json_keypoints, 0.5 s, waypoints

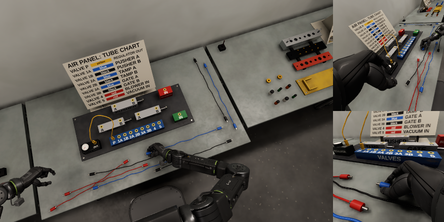R 406 -90 11, 3 71 -71, 100 -1 3, 4, tips 15 27 105, 13 50 106, 6 37 62, -8 34 55, -18 33 50. L 400 329 269, -24 -35 -91, -82 57 0, 14, tips 13 -21 104, 13 -58 105, 6 -37 63, -8 -34 55, -18 -33 50. Base. Camera 186 -123 1220, 33 -11 -94, -34 -94 -1
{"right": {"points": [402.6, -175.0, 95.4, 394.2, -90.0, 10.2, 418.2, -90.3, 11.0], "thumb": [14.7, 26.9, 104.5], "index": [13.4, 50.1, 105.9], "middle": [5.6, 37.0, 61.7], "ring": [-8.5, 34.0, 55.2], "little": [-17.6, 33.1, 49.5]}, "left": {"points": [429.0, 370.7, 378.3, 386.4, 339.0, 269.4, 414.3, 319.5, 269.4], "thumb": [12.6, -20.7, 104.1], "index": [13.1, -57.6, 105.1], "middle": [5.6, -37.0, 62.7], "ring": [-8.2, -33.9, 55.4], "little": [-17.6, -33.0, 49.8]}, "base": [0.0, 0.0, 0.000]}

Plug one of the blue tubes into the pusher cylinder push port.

{"right": {"points": [402.3, -175.0, 92.3, 395.4, -90.4, 6.9, 415.4, -90.6, 7.5], "thumb": [13.8, 42.3, 99.1], "index": [15.6, 33.9, 99.7], "middle": [5.7, 37.1, 55.0], "ring": [-8.3, 33.8, 50.0], "little": [-17.3, 33.2, 44.4]}, "left": {"points": [429.3, 370.8, 378.3, 386.7, 339.0, 269.3, 414.6, 319.5, 269.4], "thumb": [12.7, -20.5, 104.1], "index": [13.1, -57.7, 105.1], "ring": [-8.3, -33.8, 55.4], "little": [-17.4, -33.0, 49.9]}, "base": [0.1, 0.0, 0.000]}
